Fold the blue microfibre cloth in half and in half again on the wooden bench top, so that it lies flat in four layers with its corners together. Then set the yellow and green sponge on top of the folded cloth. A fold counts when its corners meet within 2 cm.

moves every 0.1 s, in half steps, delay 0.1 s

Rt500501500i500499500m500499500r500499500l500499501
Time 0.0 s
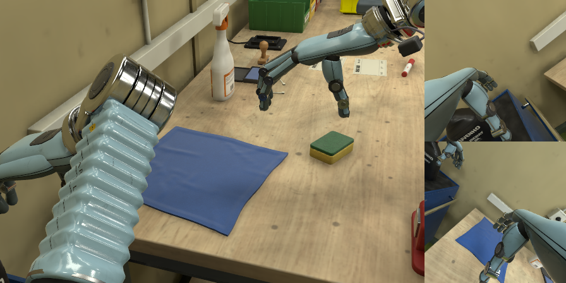C529 R535586432500600500406500535108t516523626i525655627m507655627r489656622l472656603e624589437 L441591375500600500594500465108t516477626i525345627m506345627r489344622l472344603e473574291

R492526501t500508502i500488500m500488500r500488500l501493503
R479570506t500510502i500488500l500491503
R472594511t500510500i500488500m500488500r500488500l500489501
R470598509t500511499i500488500m500488500r500488500l500489499
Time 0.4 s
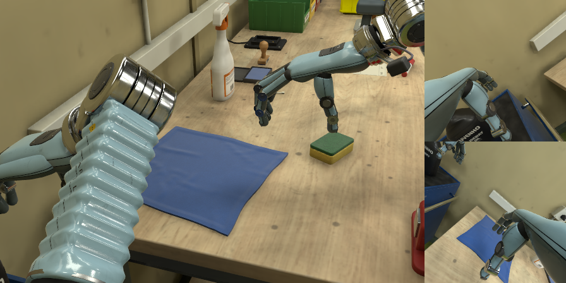C529 R531596433500600500406500535097t516531628i525644627m506644627r489645622l473647607e625593436 L441591375500600500594500465108t516477626i525345627m506345627r489344622l472344603e473574291

R464592510t500511499i500488500m500488500r500488500l500489499
R455582512t500509499i500488500m500488500r500488500l500489500
R440564518500502502500t500507499i500488500m500488500r500488500l500488500
R427544523502504502500t500510500i500488500m500488500r500488500l500488500
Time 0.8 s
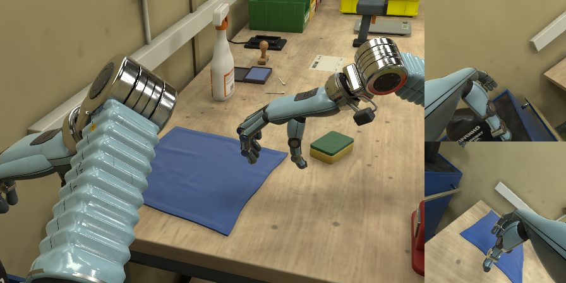C529 R522615436501600499406501535070t516542628i525629627m506629627r489630622l473632606e627599434 L441591375500600500594500465108t516477626i525345627m506345627r489344622l472344603e473575291

R414530525502506502500t500512500i500488500m500488500r500488500l500489500
R408520526500506502500t500512500i500495500m500495500r500495500l500495500e431428534 Le500500500
R412514527502504502500t500512499i500496500m500496500r500496500l500497500
R422512525502504502500t500502500i500498500
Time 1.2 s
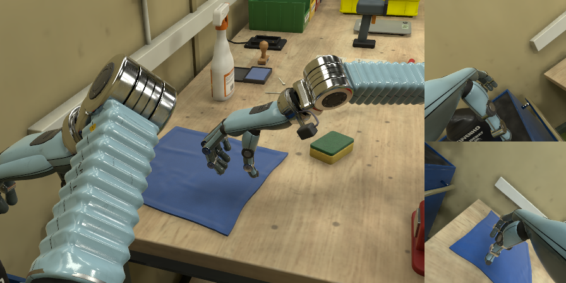C529 R503622441502600499408502538045t516555628i525617627m506617627r489618622l473620606e614588441 L440591375500600500594500465108t516477626i525345627m506345627r489344622l472344603e473574291

R430508528501506504500t500503500e434498519
R421508531501506504500t500504500i500497500m500499500e424574517
R408514528501506504500t500511499i500494499m500497499e406588512
R402516527t500500499i500500499m500499500
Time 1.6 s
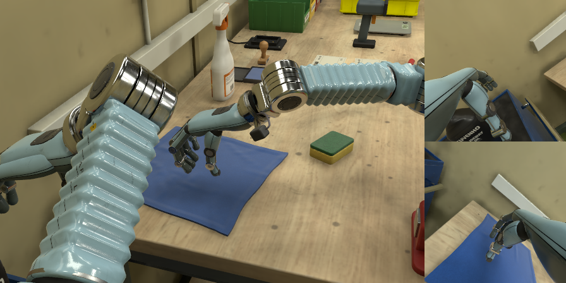C529 R486625448501600499409501542037t516561627i525614627m506615627r489616622l473619606e597587445 L441591375500600500594500465108t516477626i525345627m506345627r489344622l472344603e473574291

R404518527502504502500t500500499i500503500m500501500
R404514527502506502500t500498500 L500496498
R406514528502506502500m500501500
R405514530502506502500
